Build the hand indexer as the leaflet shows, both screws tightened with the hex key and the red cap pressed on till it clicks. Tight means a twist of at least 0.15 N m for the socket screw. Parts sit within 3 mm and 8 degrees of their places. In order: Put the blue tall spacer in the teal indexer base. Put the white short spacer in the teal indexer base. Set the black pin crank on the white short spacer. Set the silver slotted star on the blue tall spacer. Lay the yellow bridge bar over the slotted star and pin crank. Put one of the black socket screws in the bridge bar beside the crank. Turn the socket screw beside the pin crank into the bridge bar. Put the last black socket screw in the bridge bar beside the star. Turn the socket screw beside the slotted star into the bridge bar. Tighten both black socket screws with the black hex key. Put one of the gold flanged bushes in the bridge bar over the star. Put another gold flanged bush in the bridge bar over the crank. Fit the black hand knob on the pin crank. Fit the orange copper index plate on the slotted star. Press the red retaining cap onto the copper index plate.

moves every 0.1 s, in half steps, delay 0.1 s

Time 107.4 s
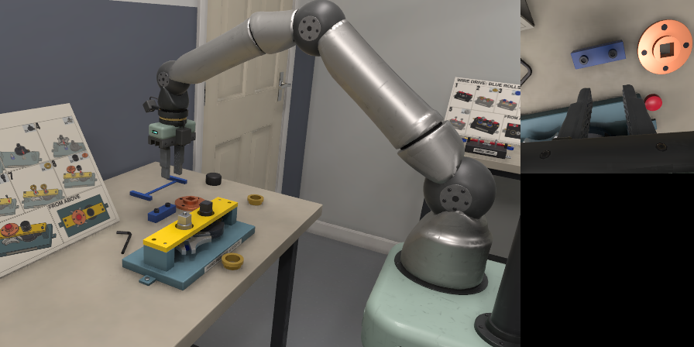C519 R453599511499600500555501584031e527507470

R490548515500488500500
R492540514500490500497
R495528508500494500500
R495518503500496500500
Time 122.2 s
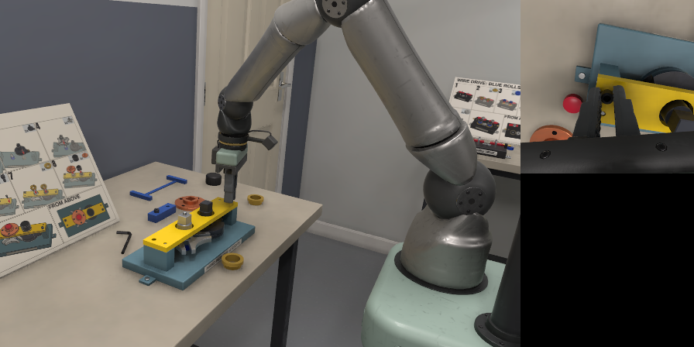C519 R490607497500600500480500402012e533492441

R500500500500574500500
R500500500500574500500
R500500500500558500500
R500500500500526500500
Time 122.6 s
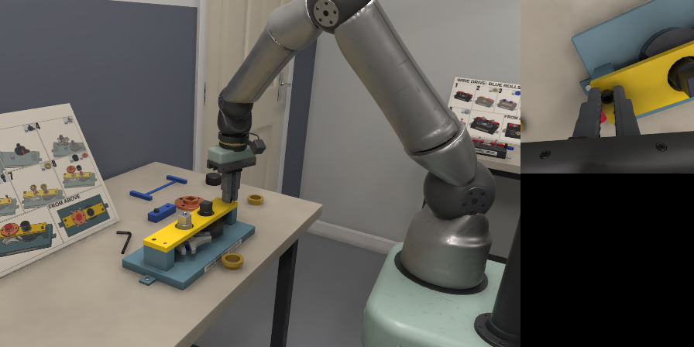C519 R490607497500600500424500434012e530495436

hold
hold
R500500500500500500514
R500500500500500500508
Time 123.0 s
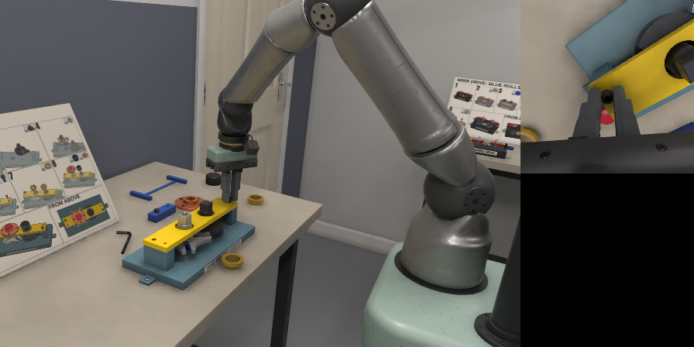C519 R490607497500600500417500444012e529495435

R500500500500500500497
hold
hold
hold
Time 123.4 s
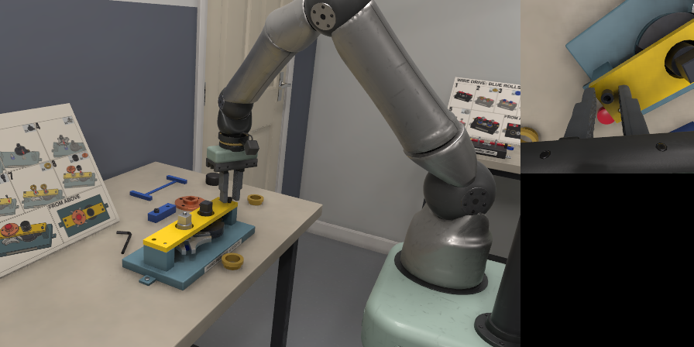C519 R490607497500600500417500444023e529495435

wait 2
R500500500500472500500
R500500500500426500500
R501500502500394500500
R500500500500384500500
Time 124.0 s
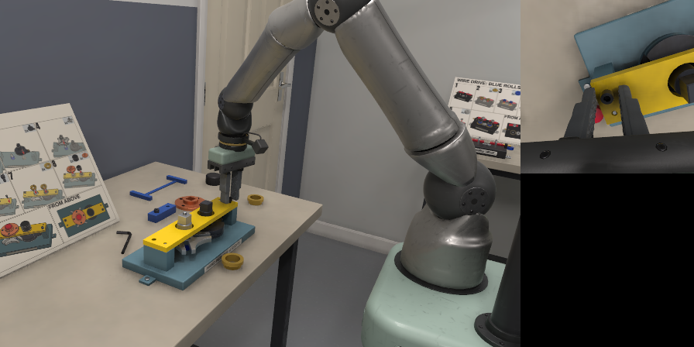C519 R490607497500600500444500417023e530494437

R500500500500384500500
R500498500498384501500
R500500500498384501500
R498500501501384502500
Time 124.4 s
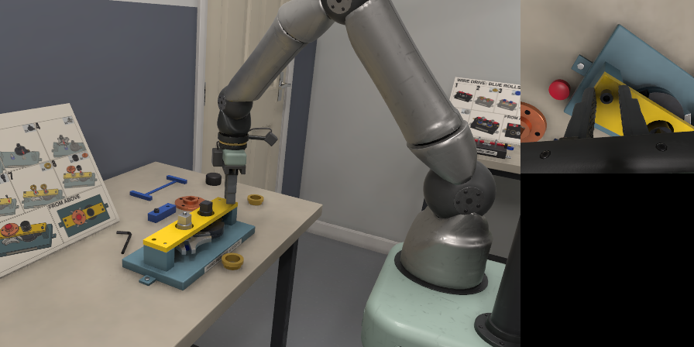C519 R490607497500600499519499402023e536491445

R500500500500386500500
R500500500500386500500
R500500500500384500500
R502500499500384500500
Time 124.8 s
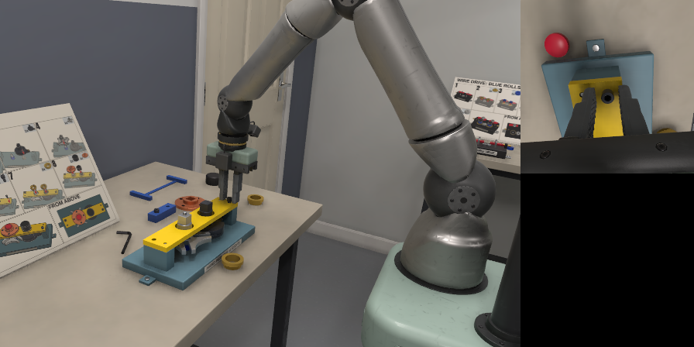C519 R490607497500600500588500453023e540489451

R500500500498384501500
R501500502498384501500
R501500502500412500500
R500500500500458500500
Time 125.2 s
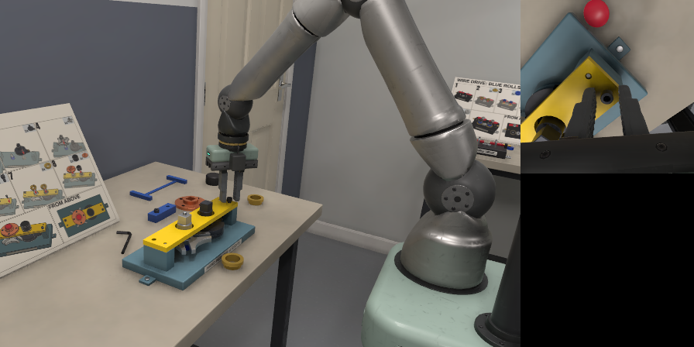C519 R490607498500600499592501540023e544488458

R499500498
hold
hold
hold
R500500500500502500497
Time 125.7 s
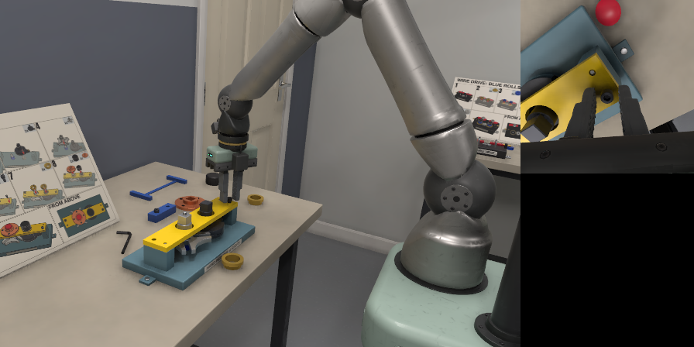C519 R490607498500600499582501557023e545488459

R500500500500500500496
R500500500500500500497
hold
R499500498500500500497
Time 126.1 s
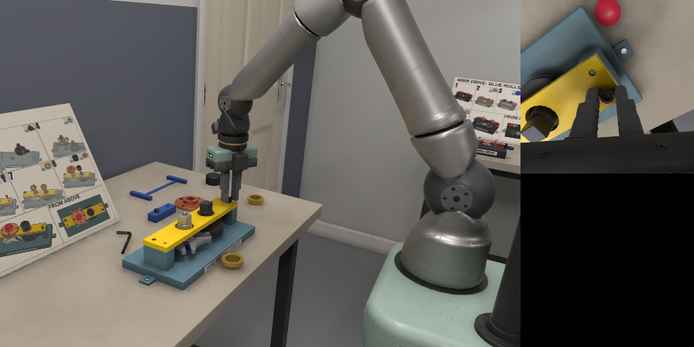C519 R490607498500600499583501556016e545488459

hold
R500500500500500500497
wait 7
R500500500500518500500
R500500500500550500500
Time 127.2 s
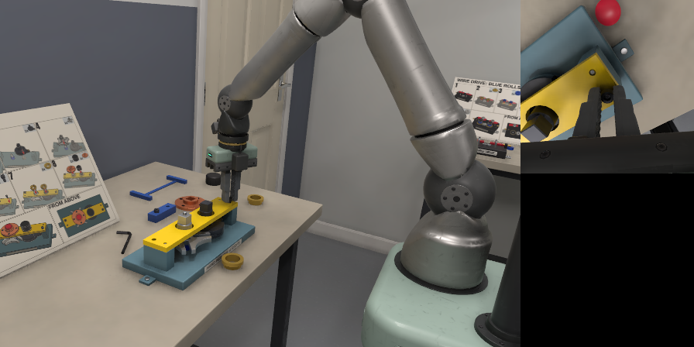C519 R490607498500600499583500556012e545488459

R500500500500570500500
R500500500500576500500
R500500500500578500500
R500500500500578500500
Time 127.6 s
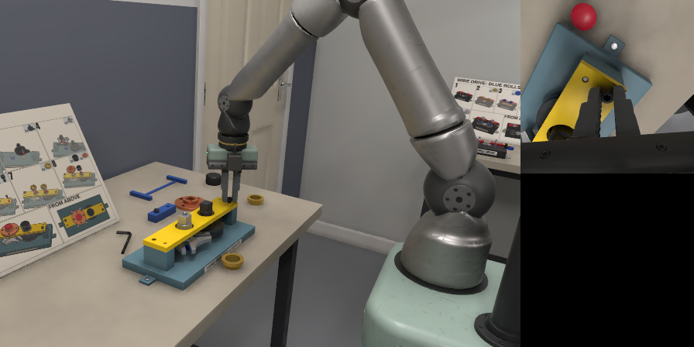C519 R490607497500600500599500512012e543488456

R500500500500576500500
R500500500500576500500
R500500500499578498500
R500500500499576498500
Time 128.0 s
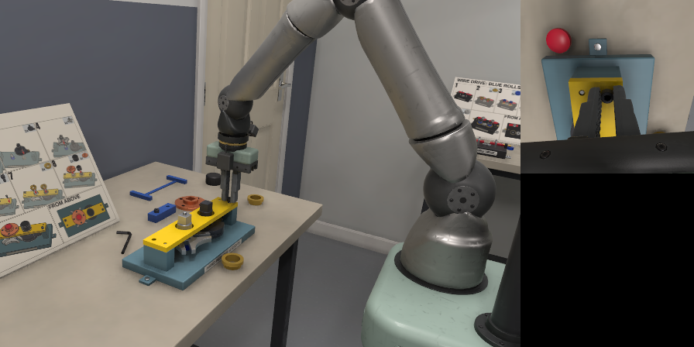C519 R490607497499600500589500454012e540489451

R500500500500576500500
R500500500500578500500
R500500500500578500500
R500500500502576499500
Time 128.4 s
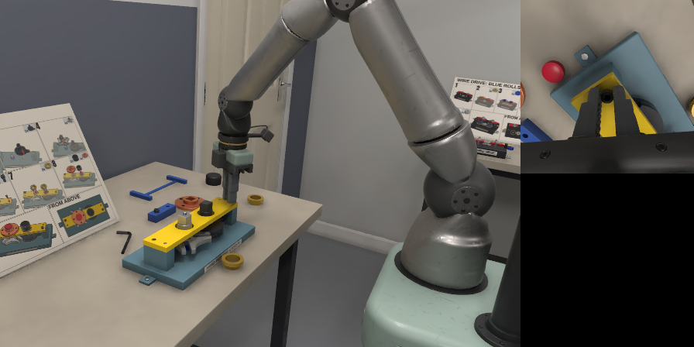C519 R490607497500600499547499412012e537490447

R500500500502576499500
R500500500500576500500
R500500500500576500500
R500500500500576500500
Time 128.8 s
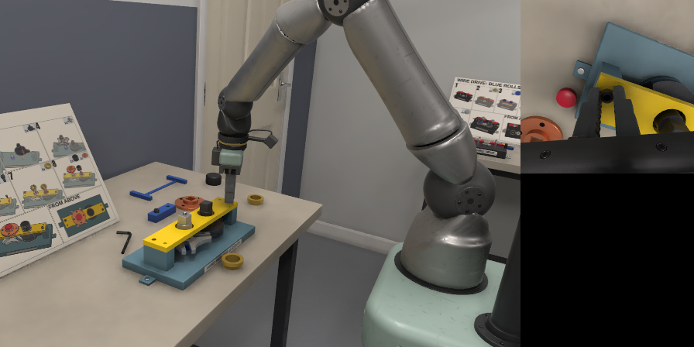C519 R490607497500600500490500401012e534492442

R500500500500578500500
R500500500500578500500
R500500500499576498500
R500500500499558498500
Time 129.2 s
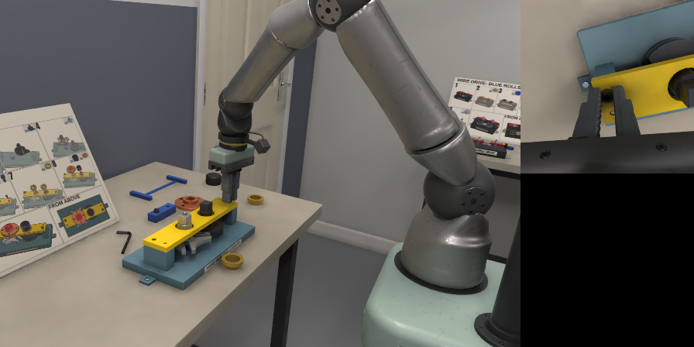C519 R489607497499600500435499424012e531494437

R500500500502528499500
hold
hold
R500500500500500500508
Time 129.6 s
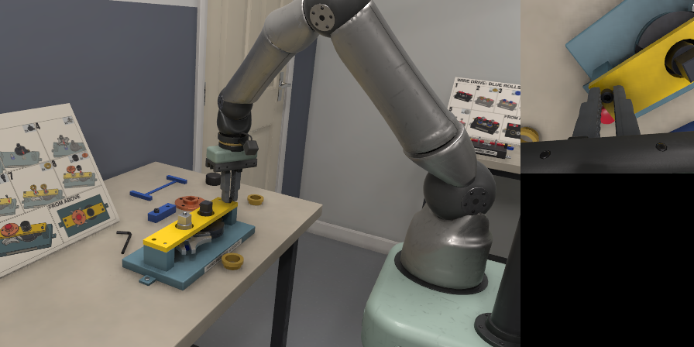C519 R489607497500600500417500444012e528496435

hold
hold
hold
hold
R500500500500474500500
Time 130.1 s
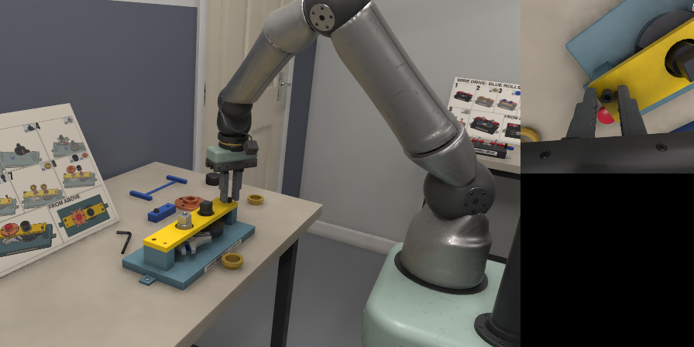C519 R489607497500600500417500444020e529496435

R500500500500426500500
R501500502500394500500
R500500500500384500500
R500500500500384500500
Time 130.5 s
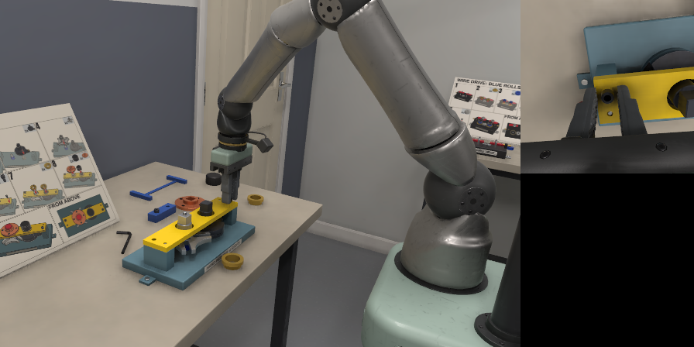C519 R490607497500600500453500412020e531493439

R500500500500384500500
R501500502498384501500
R500498500498384501500
R502500499500384500500
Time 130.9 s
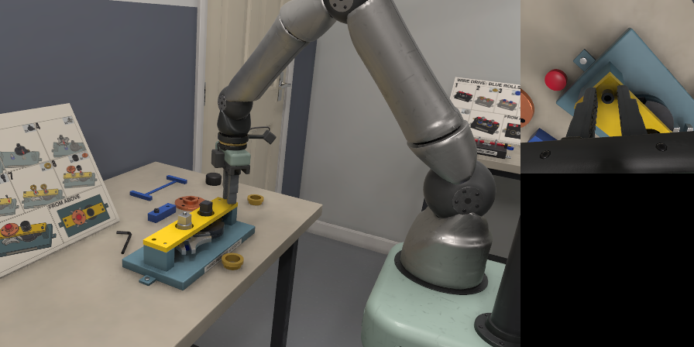C519 R490607497500600500549500413020e537490446

R502500499500384500500
R500500500498384501500
R498500501498386501500
R499500498500384500500
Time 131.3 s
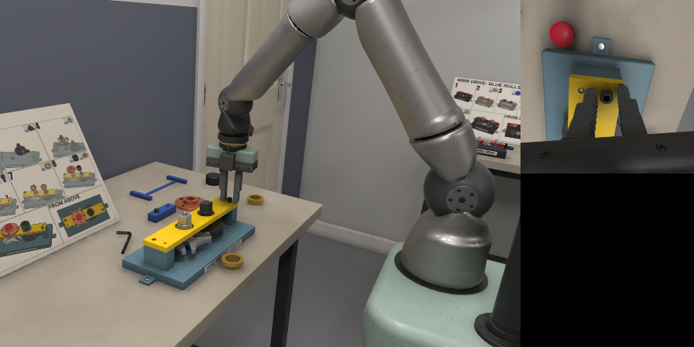C519 R490607497500600499599500485020e541488453

R501500497500384500500
R500500500500412500500
R501500502500458500500
hold
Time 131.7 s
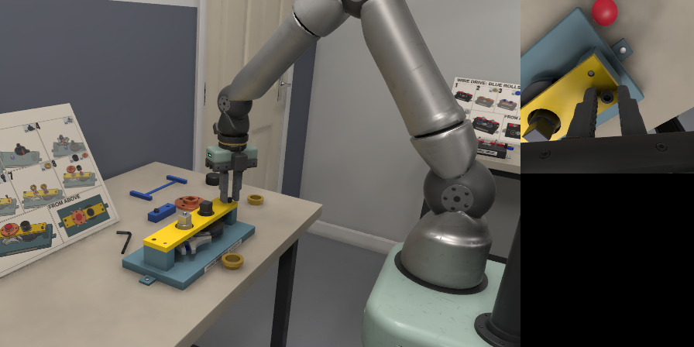C519 R490607498500600499585500552020e544488458

hold
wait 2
R500500500500500500497
R500500500500500500496
R500500500500500500497
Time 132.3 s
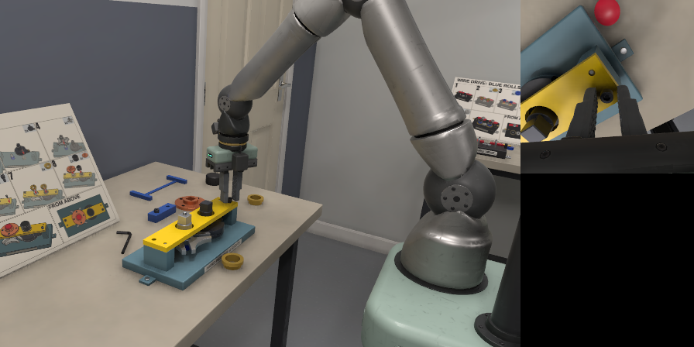C519 R490607498500600499583500556020e545488459

hold
R500500500500500500497
hold
hold
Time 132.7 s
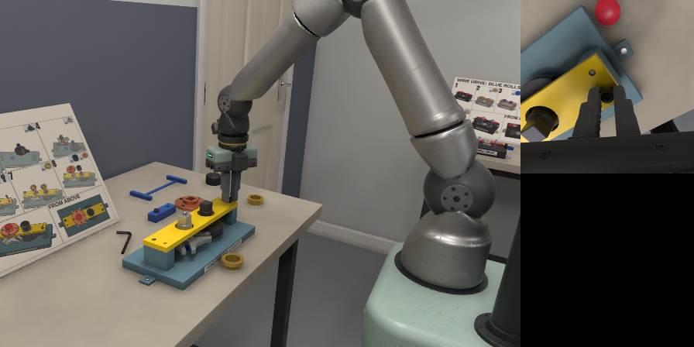C519 R490607498500600499583500556013e545488459

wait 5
R500500500500518500500
R500500500500550500500
R500500500500572500500
R500500500500578500500
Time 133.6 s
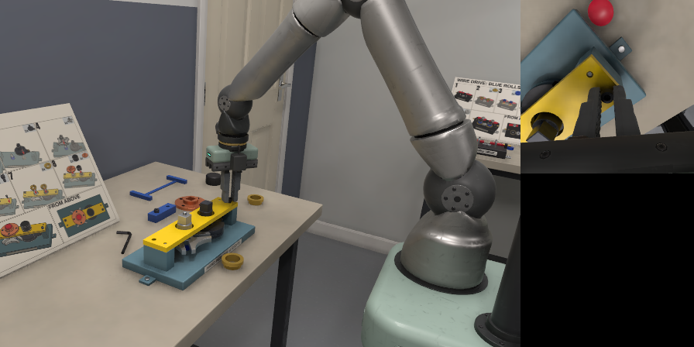C519 R490607497500600499592500540012e544488458

R500500500500576500500
R500500500500576500500
R500500500500578500500
R500500500500578500500
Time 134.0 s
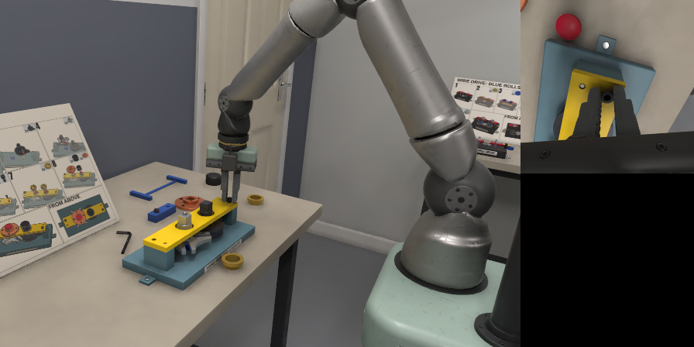C519 R490607497500600499599500489012e541488454

R500500500500576500500
R500500500500576500500
R500500500500576500500
R500500500500578500500
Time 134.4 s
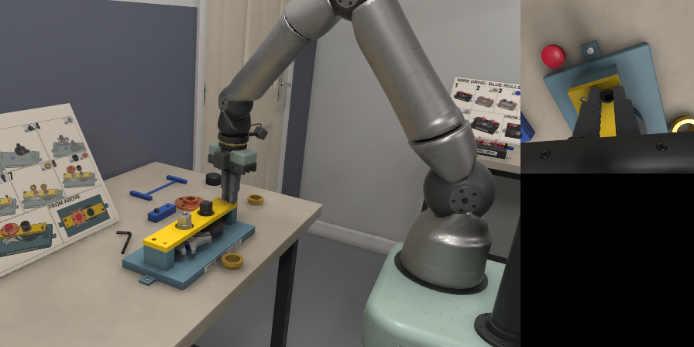C519 R490607497499600500571500429012e539489449

R500500500500578500500
R500500500499576498500
R500500500499576498500
R500500500502576499500
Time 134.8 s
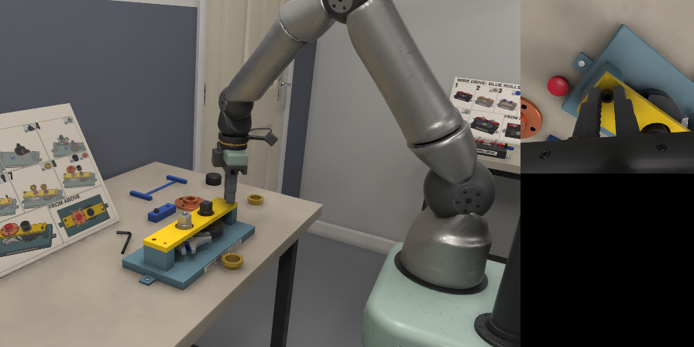C519 R490607497499600500519500402012e536491445

R500500500502578499500
R500500500500578500500
R500500500500576500500
R500500500500576500500
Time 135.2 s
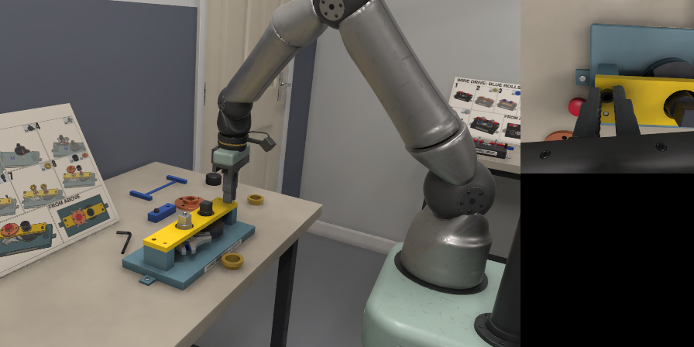C519 R490607497500600500467500406012e532493439

R500500500500576500500
R500500500500560500500
R500500500500528500500
hold
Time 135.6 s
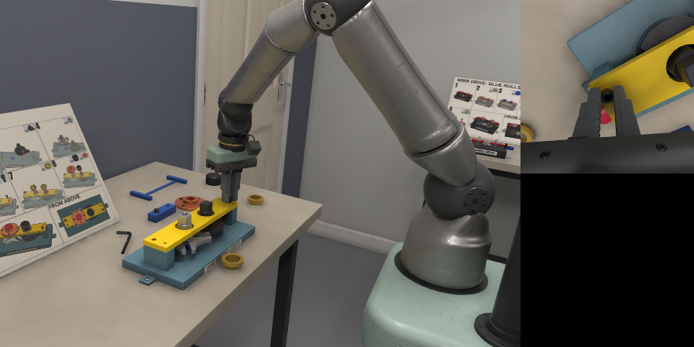C519 R489607497500600500418500442012e529495435

hold
R500500500500500500508
hold
hold
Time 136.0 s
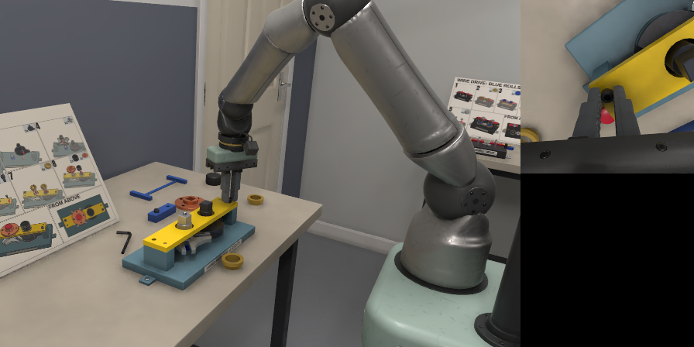C519 R489607497499600500417500445014e529496435

hold
hold
R500500500500474500500
R500500500500426500500
R500500500500394500500
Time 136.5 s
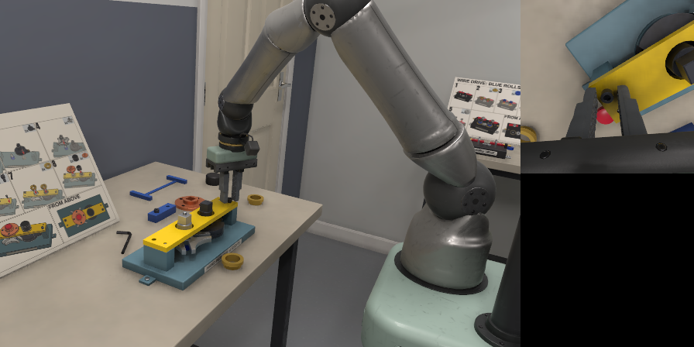C519 R489607497500600500421500438020e529495435

R500500500500384500500
R500500500500384500500
R500500500498384501500
R503500501498384501500
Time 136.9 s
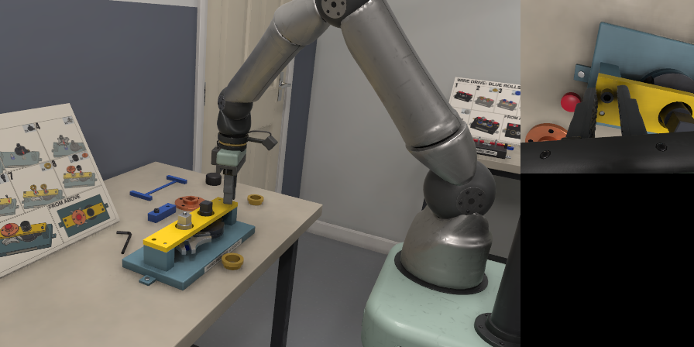C519 R490607497500600500484500401020e534492443

R501498502501386502500
R500500500500384500500
R499500498500384500500
R502500499500384500500
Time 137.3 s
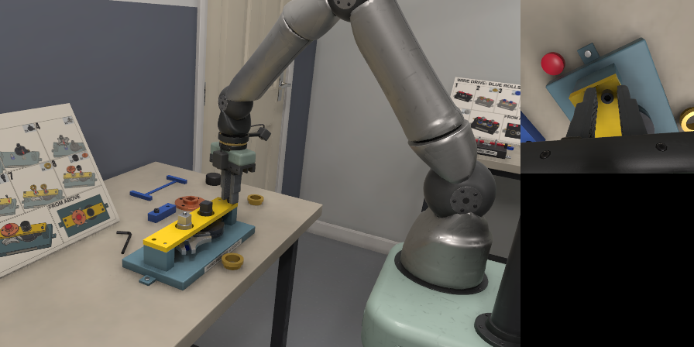C519 R490607497500600499575500434020e539489450

R502500499500384500500
R500500500498384501500
R500500500498384501500
R500500500500412500500
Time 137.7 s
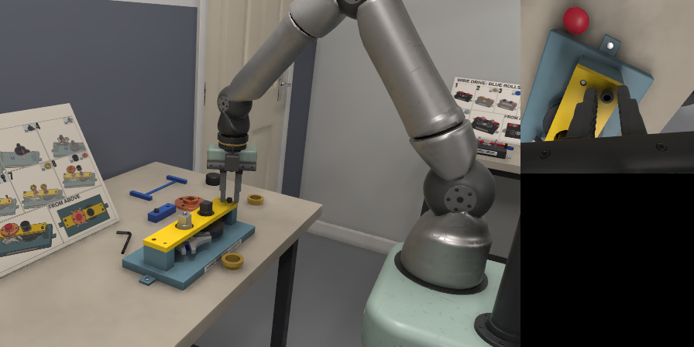C519 R490607497500600499598500518020e543488456

R500500500500460500500
R500500500500490500500
hold
hold
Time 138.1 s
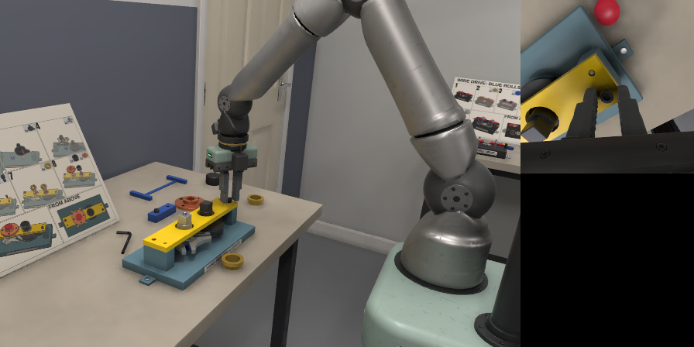C519 R490607498500600499583500555020e545488459

hold
R500500500500500500497
R500500500500500500496
R500500500500500500497
hold
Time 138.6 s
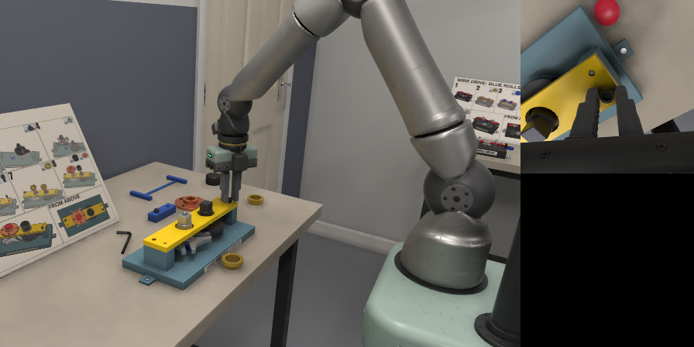C519 R490607498500600499583500555014e544488459

R500500500500500500497
hold
hold
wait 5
R500500500500518500500
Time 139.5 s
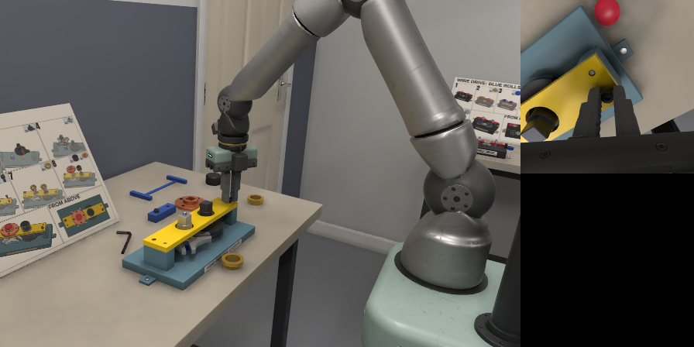C519 R490607498500600499583500555012e544488459

R500500500500548500500
R500500500500568500500
R500500500500574500500
R500500500499576498500
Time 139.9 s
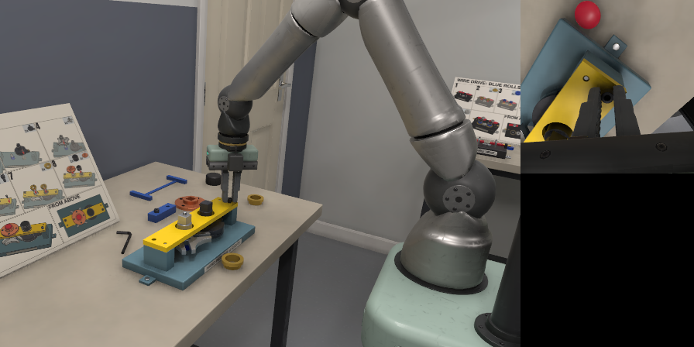C519 R490607497500600499598500519012e543488457

R500500500499576498500
R500500500500574500500
R500500500502574499500
R500500500502574499500
